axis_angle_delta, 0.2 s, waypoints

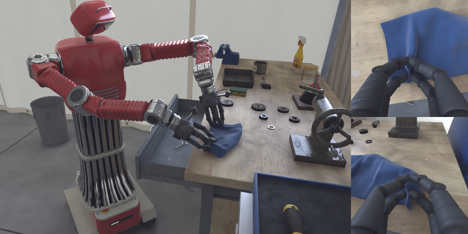R 768 221 197, 48 72 -50, 83 -55 0, 0, tips 18 -4 147, 18 6 149, -18 4 146, -18 -12 147. L 634 365 178, 28 19 -94, 57 -82 0, 0, tips 18 4 147, 18 -6 148, -18 -9 148, -18 8 148. Camera 1447 -352 744, -76 47 -45, 52 85 1

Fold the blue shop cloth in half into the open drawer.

right position: 0.0 0.0 0.1; rotation: 0.72 0.11 -0.68 0.7; thumb: 0.0 1.8 -1.0; index: 0.0 -2.7 -1.6; middle: 0.0 -2.2 -1.2; ring: 0.0 2.3 -1.1
left position: -0.3 0.4 -0.6; rotation: 0.73 0.32 0.60 0.8; thumb: 0.0 -1.5 -0.7; index: 0.0 2.3 -1.2; middle: 0.0 2.5 -1.3; ring: 0.0 -2.4 -1.3
